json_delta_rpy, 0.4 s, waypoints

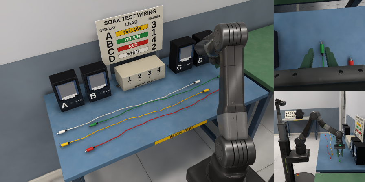R 541 -389 67, -1 -41 -91, -100 3 0, 30. Base. Camera -248 545 881, 69 -33 -65, -47 -88 -5

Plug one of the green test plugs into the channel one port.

{"arm": {"position": {"x": -8.4, "y": -3.4, "z": -50.9}, "rotation": {"roll": -0.1, "pitch": 0.0, "yaw": -0.9}}, "base": {"forward": -0.1, "left": -0.1, "turn_left": 0.0}}
